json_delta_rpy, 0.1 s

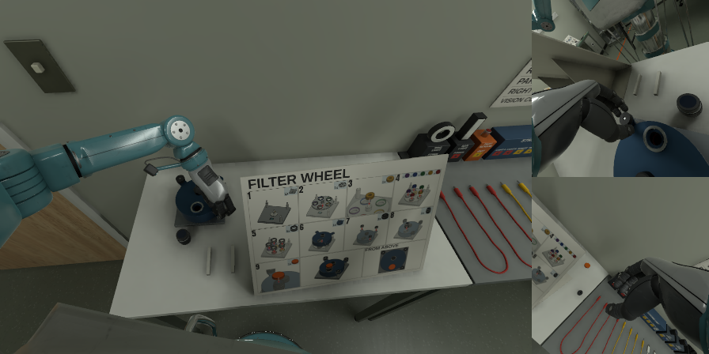R 468 -438 343, 0 0 -100, 92 39 0, 34, tips 15 22 125, 24 72 125, 6 71 125. L 419 198 68, 0 1 -100, 46 89 1, 27, tips 16 -26 124, 25 -68 126, 6 -68 126. Base. Head 10 52. Camera 121 14 620, 60 11 -79, 18 -98 0

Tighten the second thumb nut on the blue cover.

{"left": {"position": {"x": 0.3, "y": 0.1, "z": 0.4}, "rotation": {"roll": 0.0, "pitch": 0.0, "yaw": 10.6}, "grip": 0.29}}
